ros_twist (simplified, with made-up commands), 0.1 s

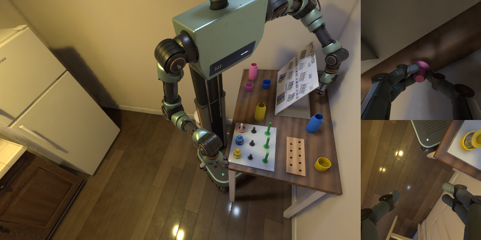R 331 -271 157, 0 0 -100, 34 94 0, 72, tips 0 -45 146, 12 44 146, -12 44 146. L 270 561 79, 5 5 -100, -14 99 4, 11, tips 0 15 145, 12 -11 146, -12 -15 147. Base. Camera 642 -415 994, -62 14 -77, 47 85 -23

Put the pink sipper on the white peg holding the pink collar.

right_twist: {linear: {x: 0.000, y: 0.000, z: 0.000}, angular: {x: 0.00, y: 0.00, z: 0.00}}
right_gripper: {position: 0.073}
right_thumb: {thumb_x: 0.000, thumb_y: 0.000, thumb_z: 0.000}
right_index: {index_x: 0.000, index_y: 0.000, index_z: 0.000}
right_middle: {middle_x: 0.000, middle_y: 0.000, middle_z: 0.000}
left_twist: {linear: {x: 0.040, y: -0.049, z: 0.031}, angular: {x: 0.00, y: 0.00, z: 0.00}}
left_gripper: {position: 0.000}
left_thumb: {thumb_x: 0.000, thumb_y: 0.000, thumb_z: 0.000}
left_index: {index_x: 0.000, index_y: 0.000, index_z: 0.000}
left_middle: {middle_x: 0.000, middle_y: 0.000, middle_z: 0.000}
cmd_vel: {linear: {x: 0.000, y: 0.000}, angular: {z: 0.00}}
